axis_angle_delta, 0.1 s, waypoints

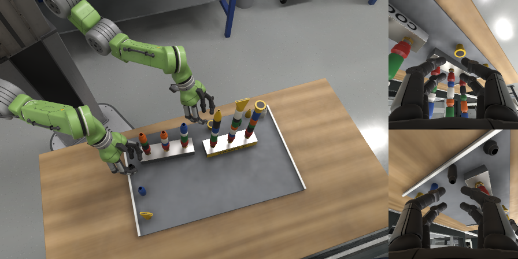R 546 21 104, 35 20 -91, -49 87 0, 29, tips 18 -22 147, 18 22 147, -18 22 146, -18 -22 147. L 582 319 114, 46 12 -88, -26 97 -1, 28, tips 18 22 147, 18 -22 147, -18 -22 146, -18 22 147. Base. Camera 912 -56 992, -32 31 -89, 69 73 1

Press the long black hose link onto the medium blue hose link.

right position: 0.0 0.0 0.1; rotation: 0.98 0.10 0.19 0.1; gripper: 2.9; thumb: 0.0 -0.1 0.0; index: 0.0 0.0 0.0; middle: 0.0 0.0 0.0; ring: 0.0 0.0 0.0
left position: 4.5 5.7 -0.9; rotation: 0.35 -0.67 0.65 3.5; gripper: 2.9; thumb: 0.0 0.1 0.0; index: 0.0 0.0 0.0; middle: 0.0 0.0 0.0; ring: 0.0 -0.1 -0.1
base: 0.0 0.0 0.0
